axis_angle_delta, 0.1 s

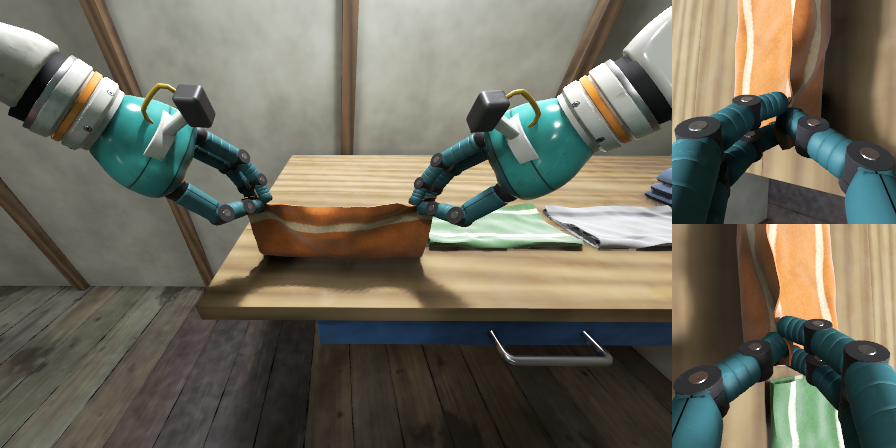R 463 -121 935, 49 49 -72, 82 0 57, 0, tips 0 -5 146, 12 4 147, -12 6 148. L 462 107 939, 49 -51 -71, -82 0 -57, 0, tips 0 6 146, 12 -6 148, -12 -5 148. Base. Head 0 32. Camera 198 0 1067, 85 0 -53, 0 -100 0

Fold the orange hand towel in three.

right position: 3.7 0.0 0.2; rotation: -0.06 1.00 -0.04 9.1; thumb: 0.0 1.6 -0.8; index: 0.0 -1.2 -0.6; middle: 0.0 -1.4 -0.7
left position: 3.6 0.0 0.1; rotation: 0.11 0.99 0.03 9.1; thumb: 0.0 -1.6 -0.8; index: 0.0 1.2 -0.6; middle: 0.0 1.3 -0.6
base: 0.0 0.0 0.0
head: 0.0 -0.1
